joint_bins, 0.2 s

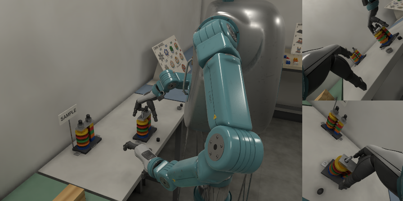R joints 6 10 -50 113 -21 -85 56, 349 -47 99, 1 3 -100, 99 -10 1, 68, tips 16 -10 124, 15 102 125, 6 43 73. L joints -32 55 -28 105 43 30 -13, 274 250 82, 55 -33 -77, -66 40 -64, 96, tips 15 12 123, 21 -106 124, 4 -106 125. Torso joints 437. Base. Camera -36 970 710, 30 -85 -44, -94 -33 0

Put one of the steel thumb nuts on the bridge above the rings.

128 128 128 128 128 128 128 191 128 128 128 128 128 128 128 128 128 128 128 128 128 128 128 128 255 128 128 128 128 128 128 128 128 128 128 128 128 128
